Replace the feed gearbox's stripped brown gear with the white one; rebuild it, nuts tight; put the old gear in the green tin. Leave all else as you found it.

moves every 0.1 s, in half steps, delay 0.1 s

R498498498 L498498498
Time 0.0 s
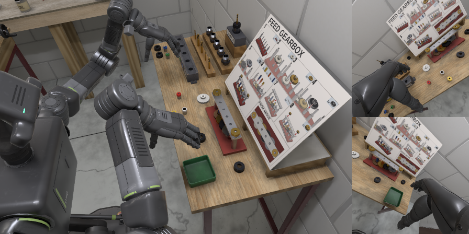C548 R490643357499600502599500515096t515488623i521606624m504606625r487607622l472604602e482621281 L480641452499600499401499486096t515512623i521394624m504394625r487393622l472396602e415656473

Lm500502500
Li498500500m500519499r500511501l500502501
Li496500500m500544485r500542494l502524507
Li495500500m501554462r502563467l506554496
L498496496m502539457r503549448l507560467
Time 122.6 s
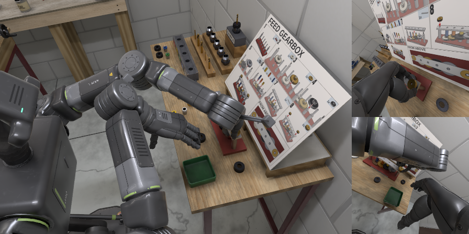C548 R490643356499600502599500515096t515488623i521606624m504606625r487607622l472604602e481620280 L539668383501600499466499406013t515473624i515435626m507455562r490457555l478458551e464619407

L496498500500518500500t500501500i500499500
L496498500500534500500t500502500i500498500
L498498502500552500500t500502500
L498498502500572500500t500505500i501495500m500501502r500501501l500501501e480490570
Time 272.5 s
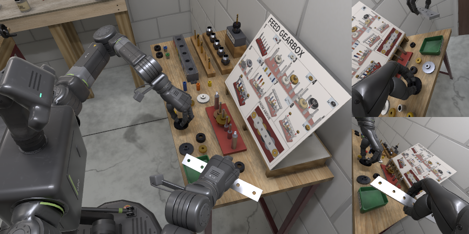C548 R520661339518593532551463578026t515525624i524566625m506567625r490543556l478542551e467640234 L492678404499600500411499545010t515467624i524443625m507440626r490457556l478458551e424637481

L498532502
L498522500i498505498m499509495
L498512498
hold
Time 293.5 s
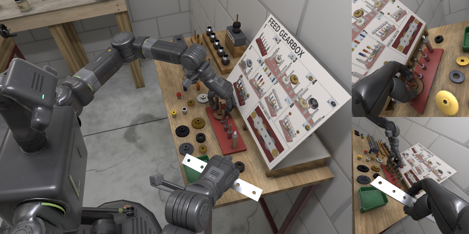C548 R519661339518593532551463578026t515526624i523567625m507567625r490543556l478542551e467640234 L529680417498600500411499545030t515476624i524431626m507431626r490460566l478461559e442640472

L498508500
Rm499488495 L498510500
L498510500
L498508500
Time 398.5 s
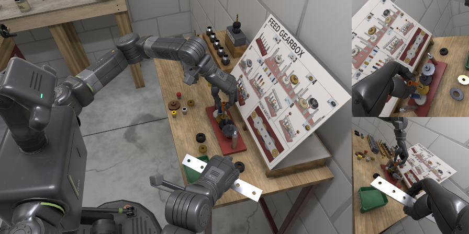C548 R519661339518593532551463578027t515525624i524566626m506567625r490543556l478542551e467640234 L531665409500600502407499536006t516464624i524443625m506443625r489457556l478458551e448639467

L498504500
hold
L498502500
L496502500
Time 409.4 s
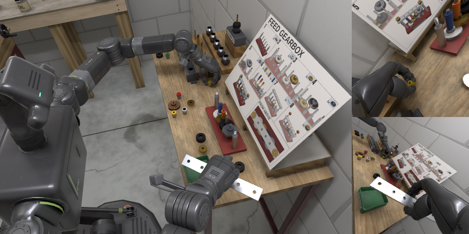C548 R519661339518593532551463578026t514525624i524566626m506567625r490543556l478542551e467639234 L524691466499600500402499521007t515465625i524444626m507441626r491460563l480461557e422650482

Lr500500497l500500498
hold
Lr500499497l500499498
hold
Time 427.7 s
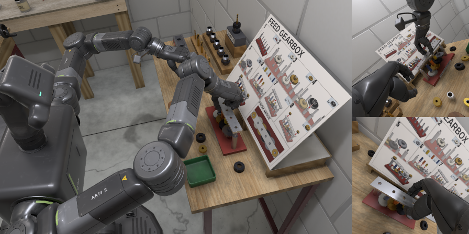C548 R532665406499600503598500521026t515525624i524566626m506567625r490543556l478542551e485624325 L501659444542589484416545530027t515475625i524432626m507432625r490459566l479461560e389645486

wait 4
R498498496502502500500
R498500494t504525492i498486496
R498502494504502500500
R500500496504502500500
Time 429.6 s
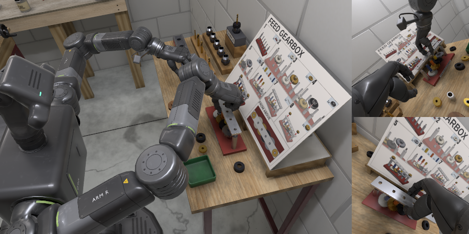C548 R532666406499600506598500520026t516525624i523567626m506567625r490543556l478542551e485625323 L501659444542589484416545530027t515475625i524432626m507432625r490459566l479461560e389645486

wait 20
R498498498
hold
R498498496
R496498496
hold
hold
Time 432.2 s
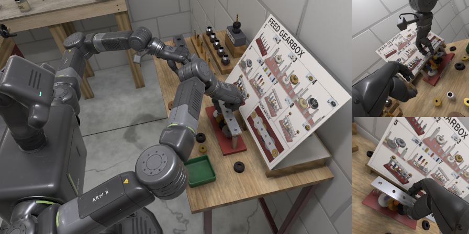C548 R532666406499600506598500520026t515526624i523567626m506567625r490543556l478542551e486625323 L501659444542589484416545530027t515475625i524432626m507432625r490459566l479461560e389645486

R500498498
Rt501524492
R498500498
hold
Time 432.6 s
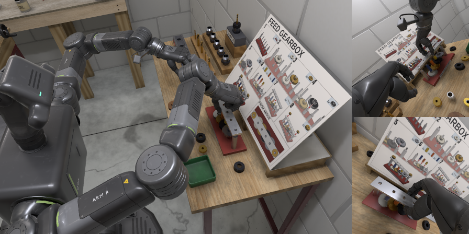C548 R532666406499600506598500520026t514526624i523566626m506567625r490543556l478542551e486625323 L501659444542589484416545530027t515475625i524432626m507432625r490459566l479461560e389645486

R496500496
hold
hold
R498498496
R498500496
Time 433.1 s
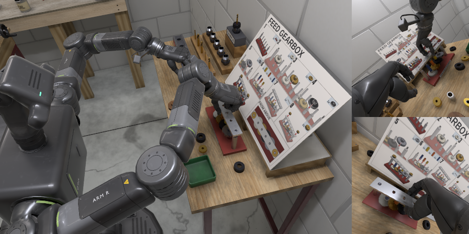C548 R531667406499600506598500520026t514526624i523566626m506567625r490543556l478542551e486625322 L501659444542589484416545530027t515475625i524432626m507432625r490459566l479461560e389645486

R500500498t504524492m500490496
R500500498
R498502498
R498502498
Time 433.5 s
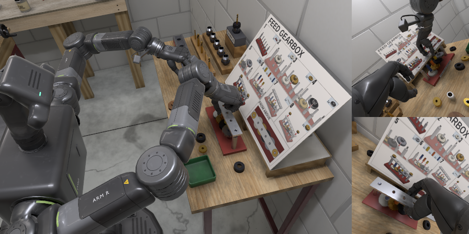C548 R532667406499600506598500520026t515526624i523566626m507567625r490543556l478542551e486626322 L501659444542589484416545530027t515475625i524432626m507432625r490459566l479461560e389644486

R498500498
hold
R498498496
R498498496
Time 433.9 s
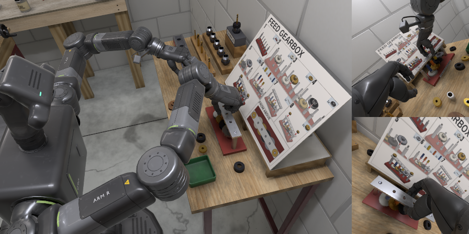C548 R531668406499600506598500520026t515526624i523567626m507567625r490543556l478542551e486626322 L501659444542589484416545530027t515475625i524432626m507432625r490459566l479461560e389645486

hold
R498498498
hold
R498498498
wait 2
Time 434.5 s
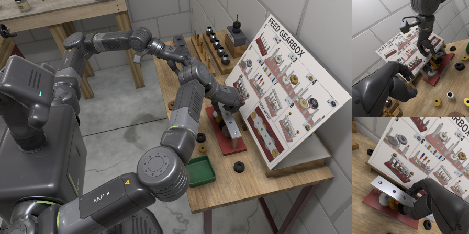C548 R532669406499600506598500520026t515526624i523566626m507567625r490543556l478542551e486626322 L501659444542589484416545530027t515475625i524432626m507432625r490459566l479461560e389645486

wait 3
R500498498
hold
R500498498498502500500
hold
hold
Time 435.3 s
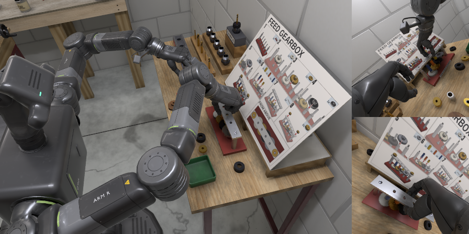C548 R532669406499600505598500519026t515526624i523567626m507567625r490543556l478542551e486626323 L501659444542589484416545530027t515475625i524432626m507432625r490459566l479461560e389645486

hold
R496498498498500498500
hold
R498500498496500498500
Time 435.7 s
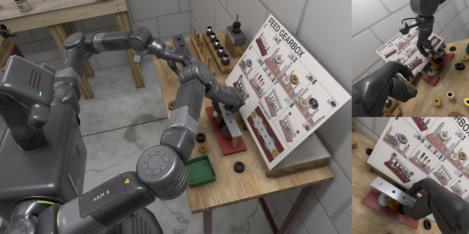C548 R532669406499600504598500519026t515526624i523567626m507567625r490543556l478542551e486626323 L501659444542589484416545530027t515475625i524432626m507432625r490459566l479461560e389645486

hold
R498498498498500500500
hold
hold
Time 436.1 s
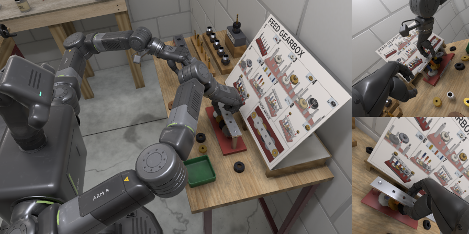C548 R532670406500600502598500519026t515526624i523567626m507567625r490543556l478542551e485626325 L501659444542589484416545530027t515475625i524432626m507432625r490459566l479461560e389645486

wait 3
R498498496502500500500
R498498496504500500500
R498498496
R498498496504500500500
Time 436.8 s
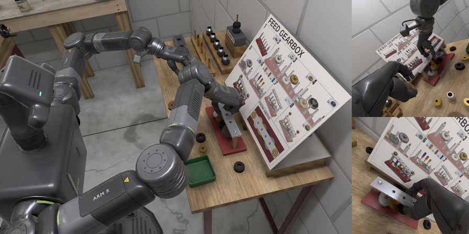C548 R532670406500600503598500519026t515526624i523567626m507567625r490543556l478542551e485626324 L501659444542589484416545530027t515475625i524432626m507432625r490459566l479461560e389645486

hold
R498498498504500500500
R498500498
hold
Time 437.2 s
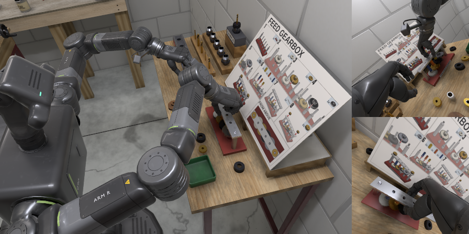C548 R532670406500600506598499519026t515526624i523567626m507567625r490543556l478542551e486627323 L501659444542589484416545530027t515475625i524432626m507432625r490459566l479461560e389645486

R498500496t504524492m499489496
hold
R498500496
hold
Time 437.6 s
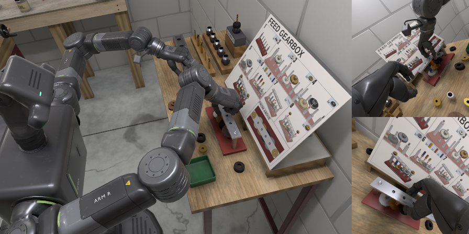C548 R532671406500600506598499519026t515526624i523567626m507567625r490543556l478542551e486627322 L501659444542589484416545530027t515475625i524432626m507432625r490459566l479461560e389645486

hold
R498500496
hold
R498500498
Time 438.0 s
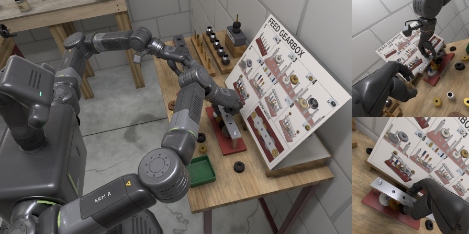C548 R532672406500600506598499519026t516526624i523567626m507567625r490543556l478542551e486627322 L501659444542589484416545530027t515475625i524432626m507432625r490459566l479461560e389644486

R498500498
hold
R498500496
hold
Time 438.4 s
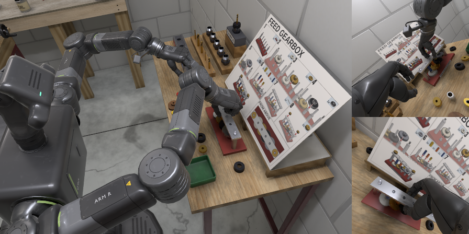C548 R532672406500600506598499519026t516526624i523567626m507567625r490543556l478542551e486628322 L501659444542589484416545530027t515475625i524432626m507432625r490459566l479461560e389645486

R498500498
R498502498
hold
R498496498
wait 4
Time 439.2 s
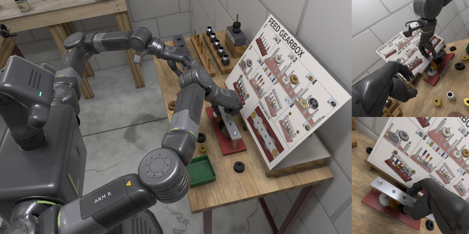C548 R532672406500600506598499519026t516526624i523567626m507567625r490543556l478542551e486628322 L501659444542589484416545530027t515475625i524432626m507432625r490459566l479461560e389645486

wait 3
R498498496e494482504
Re490470505
R498498496500500498500t501514497i499492498m499494498
R498498498t500501500i500499500m500499500
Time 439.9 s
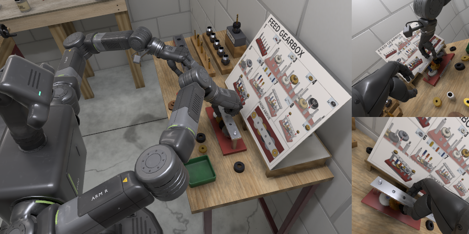C548 R532672406500600506598499519026t516526624i523567626m507567625r490543556l478542551e486624322 L501659444542589484416545530027t515475625i524432626m507432625r490459566l479461560e389644486

R498498498500500500500t500499500i500501500m500501500
Rt500499500i500502500m500501500
Rt500499500i500502500m500502500
Rt500498500i500502500m500502500
Rt500492500i500508500m500508500r500498502l500499501
Rt500491500i500510499m500509500r500498506l501498505
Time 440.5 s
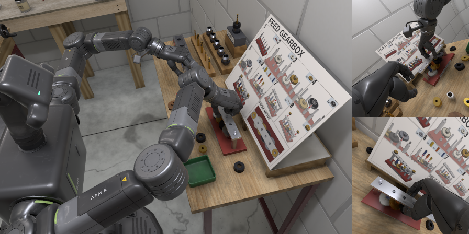C548 R532672406500600506598499519032t515523624i523570626m506570625r490543556l478542551e485624322 L501659444542589484416545530027t515475625i524432626m507432625r490459566l479461560e389644486

Rr500500505l500499504
Ri500503500r500500503l500499502
Rr500500502l501498503
Rr500500502
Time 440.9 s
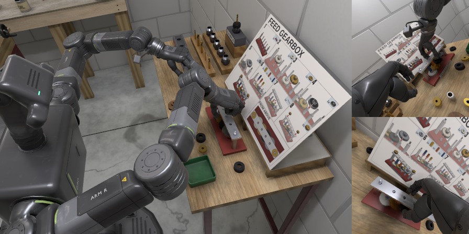C548 R532672406500600506598499519050t515514624i523580625m506579625r490541561l478540555e485624322 L501659444542589484416545530027t515475625i524432626m507432625r490459566l479461560e389644486

Rr500500502
Rr500500502l500500501e502512504
R500496498r500500502
R500494498l500501501e502514504
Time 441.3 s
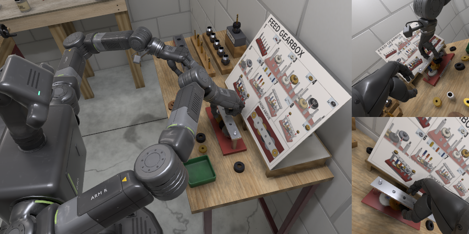C548 R532672406500600506598498519051t515514624i523579626m506579625r490541564l479538558e485625322 L501659444542589484416545530027t515475625i524432626m507432625r490459566l479461560e389644486

R498490496r500499501e502510504
R498482496r500499501l500501501
R498476498
R498480498
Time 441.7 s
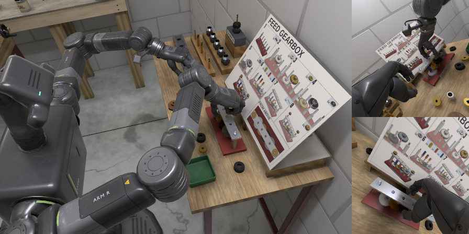C548 R532670406500600506598499519051t515514624i523579626m506579625r490540566l479539559e486626322 L501659444542589484416545530027t515475625i524432626m507432625r490459566l479461560e389644486

R498482498
R498474498
R496462496
R495452492
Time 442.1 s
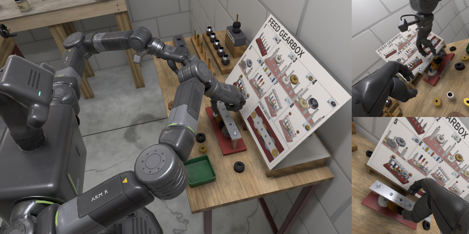C548 R532667406500600506598499519051t515514624i523579626m506579625r490540566l479539559e485624323 L501659444542589484416545530027t515475625i524432626m507432625r490459566l479461560e389644486

R492452479500498498500
R484462455502494496500
R481474433504490494500
R478486422505486492500
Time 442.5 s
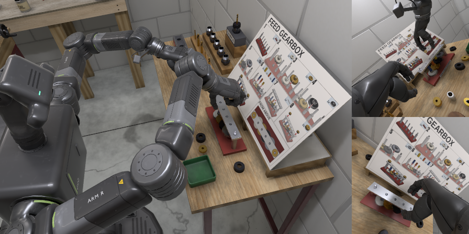C548 R530657402502600506598497521051t515514624i523579626m506579625r490540566l479539559e486619317 L501659444542589484416545530027t515475625i524432626m507432625r490459566l479461560e389644486

R476494420507482489500
R476496420507480487500
R474496420505480488500
R474496422505480488500
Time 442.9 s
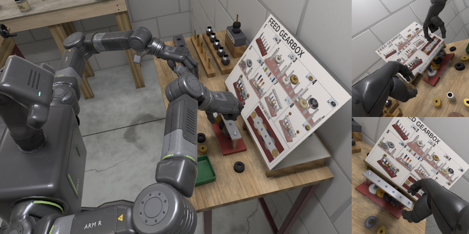C548 R527656385509599512594488532051t515514624i523579626m506579625r490540566l479539559e489618293 L501659444542589484416545530027t515475625i524432626m507432625r490459566l479461560e389644486

R476496422507480489500
R479496417507480489500
R485496415505480488500
R491498414505480488500
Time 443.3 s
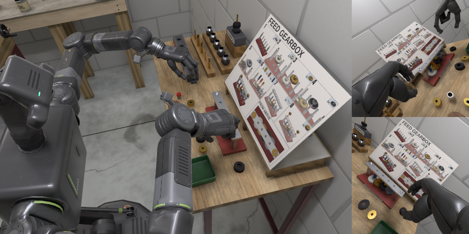C548 R523655368516597519586477545051t515514624i523579626m506579625r490540566l479539559e486622270 L501659444542589484416545530027t515475625i524432626m507432625r490459566l479461560e389644486

R497496418507480487500
R499496418507480487500
R501496418507480489500
R503498417507482489500
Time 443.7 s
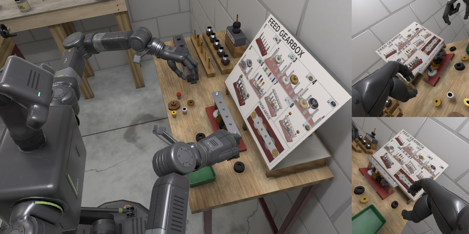C548 R523654351522594526576467556051t515514624i523579626m506579625r490540566l479539559e477629249 L501659444542589484416545530027t515475625i524432626m507432625r490459566l479461560e389644486

R502500420505482488500
R500498422505480488500
R500498426505482490500
R499498436505486492500
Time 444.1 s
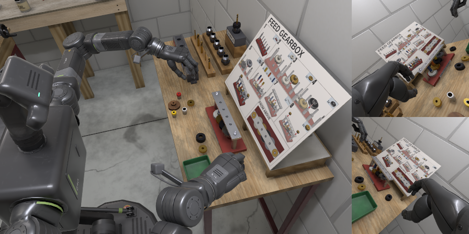C548 R524654334526591534564458564051t515514624i523579626m506579625r490540566l479539559e464636232 L501659444542589484416545530027t515475625i524432626m507432625r490459566l479461560e389644486

R498498446505488492500
R499496458503490492500
R498496472502492496500
R499498486502496498500e496534496
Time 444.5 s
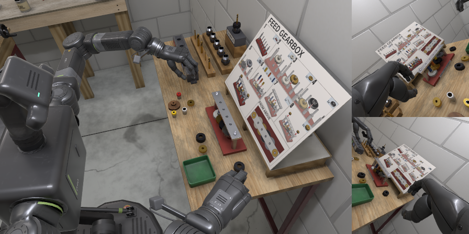C548 R524654323529587540555451568051t515514624i523579626m506579625r490540566l479539559e454640224 L501659444542589484416545530027t515475625i524432626m507432625r490459566l479461560e389644486

R501500486502502498500e504560502
R501502484e502552502
hold
hold
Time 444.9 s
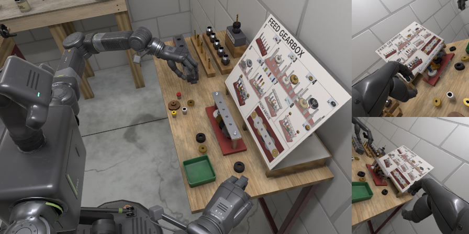C548 R525654320529587541554450568051t515514624i523579626m506579625r490540566l479539559e453649224 L501659444542589484416545530027t515475625i524432626m507432625r490459566l479461560e389644486

hold
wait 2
Li500499500
Lt500505501i499492502m499505497
Lt500518502i497479502m498518483
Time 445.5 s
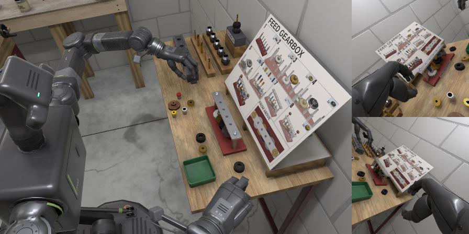C548 R525654319529587541554450568051t515514624i523579626m506579625r490540566l479539559e453649224 L501659444542589484416545530028t515475625i524432626m507432625r490459566l479461560e389644486

Lt500530500i496470499m499524463
Lt501530497i495473496m501517460
Lt500520496i494484496m501503473
Lm501500487
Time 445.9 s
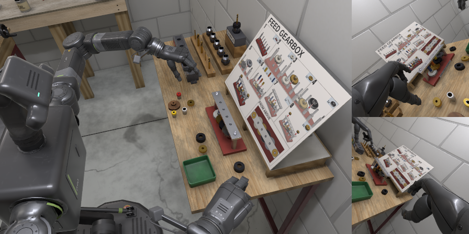C548 R525654319529587541554450568051t515514624i523579626m506579625r490540566l479539559e454649224 L501659444542589484416545530059t515503626i519401626m505457589r490459566l479461560e389644486

Lt500503499m500500494
hold
hold
L498500498500498502500t500495501i500505501
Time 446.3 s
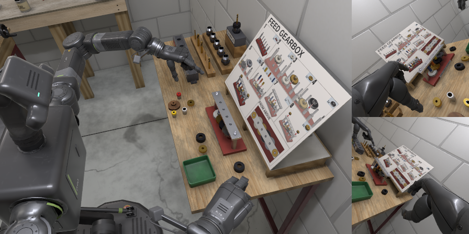C548 R525654319529586541554450568051t515514624i523579626m506579625r490540566l479539559e454649224 L501659444542589484416545530071t515512623i515394624m506457575r490459566l479461560e389644486

L498502498500496502500t500489502i500512502
L500504496500492504500t500485501i500516501
L500510496501488508500t500487500i500514500
L500514494501484512500t500490500i500512500
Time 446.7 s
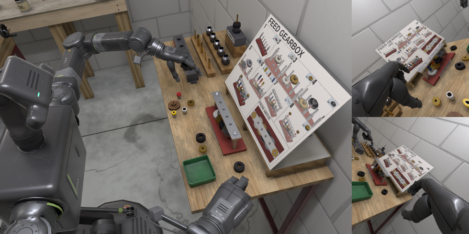C548 R525654319530586541554450568051t515514624i523579626m506579625r490540566l479539559e454649224 L501660444541590485414543528054t515501625i515407625m506457575r490459566l479461560e389644486

L499516492499480514500t500490500i500512500
L501518490499476514500t500488500i500511500
L501520490501476516500t500490500i500505500
L501522492501474516500t500501500
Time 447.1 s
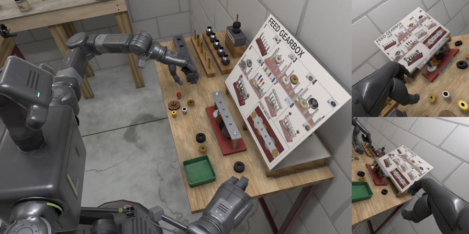C548 R525654319530586541554450568051t515514624i523579626m506579625r490540566l479539559e453649224 L502663443534593489408536517035t515489625i515421625m506457575r490459566l479461560e393645487

L501522492499474516500t500498499i500507499m500500498r500500499l500500499
L501522492499474518500t500497500i500502500m500499500r500501500l501500500
L501522492501474518500t500497500i500502500
L499522492501474516500t500493499i500506499m500500499r500500499l500500499
